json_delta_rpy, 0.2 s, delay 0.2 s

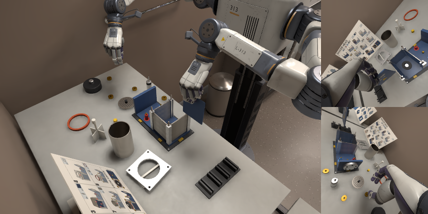R 459 -378 1098, 0 0 -100, 75 66 0, 28, tips 15 25 124, 23 69 125, 6 68 125, -10 41 66, -21 39 59. L 447 49 1138, -13 17 -98, -98 10 14, 0, tips 16 -41 124, 22 -55 123, 5 -54 121, -10 -40 66, -21 -39 59. Base. Camera 907 404 1678, -46 -53 -71, -73 68 -3

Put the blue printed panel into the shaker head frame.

{"right": {"grip": 0.30}, "left": {"position": {"x": -10.4, "y": -27.6, "z": 0.4}, "rotation": {"roll": -0.1, "pitch": 0.3, "yaw": -0.4}}}
